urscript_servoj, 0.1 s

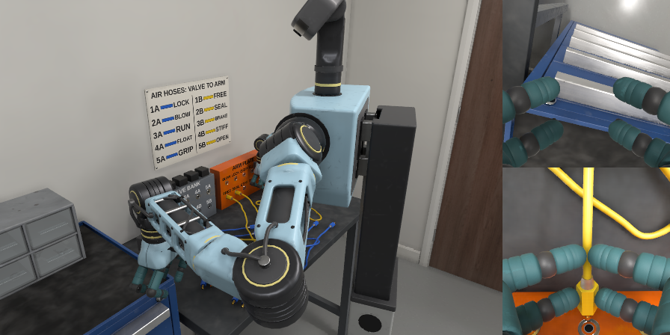R joints 13 65 -32 76 69 -68 -72, 404 -507 859, 1 0 -100, 31 95 0, 0, tips 19 -7 110, 19 9 110, -19 14 108, -19 -13 109. L joints -39 64 33 135 69 -97 -62, 303 370 1030, 0 0 -100, 0 100 0, 34, tips 19 25 110, 19 -25 109, -19 -25 109, -19 25 110. Torso joints 832. Base. Camera -104 859 1549, 36 -86 -37, -93 -38 -2
servoj([0.2262, 1.1363, -0.5547, 1.3278, 1.2004, -1.1878, -1.2615]) # right
rq_move(255) # right
set_thumb([0.019, -0.007, 0.110]) # right
set_index([0.019, 0.009, 0.110]) # right
set_middle([-0.019, 0.014, 0.108]) # right
set_ring([-0.019, -0.013, 0.109]) # right
servoj([-0.6870, 1.1159, 0.5693, 2.3540, 1.2041, -1.6952, -1.0812]) # left
rq_move(177) # left
set_thumb([0.019, 0.025, 0.110]) # left
set_index([0.019, -0.025, 0.109]) # left
set_middle([-0.019, -0.025, 0.109]) # left
set_ring([-0.019, 0.025, 0.110]) # left
set_torso([0.832])
set_base([0.000, 0.000, 0.0000])

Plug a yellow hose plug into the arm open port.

servoj([0.2681, 1.0980, -0.5607, 1.2728, 1.1805, -1.1874, -1.2902]) # right
set_thumb([0.019, -0.003, 0.107]) # right
set_index([0.019, 0.003, 0.106]) # right
set_middle([-0.019, 0.010, 0.106]) # right
set_ring([-0.019, -0.008, 0.106]) # right
rq_move(176) # left
set_thumb([0.019, 0.026, 0.110]) # left
set_middle([-0.019, -0.026, 0.110]) # left
set_ring([-0.019, 0.026, 0.110]) # left
set_base([0.000, 0.000, 0.0003])
